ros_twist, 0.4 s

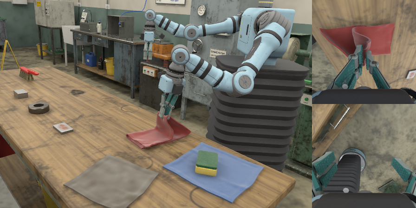R 552 -212 208, 0 0 -100, 0 -100 0, 120. L 450 372 107, 18 -6 -98, 80 59 11, 6. Camera 462 1321 484, 2 -94 -34, -100 -4 5

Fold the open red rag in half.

right_twist: {linear: {x: 0.000, y: 0.000, z: 0.000}, angular: {x: 0.00, y: 0.00, z: 0.00}}
right_gripper: {position: 0.120}
left_twist: {linear: {x: 0.132, y: 0.094, z: -0.058}, angular: {x: 0.16, y: 0.04, z: 0.03}}
left_gripper: {position: 0.004}
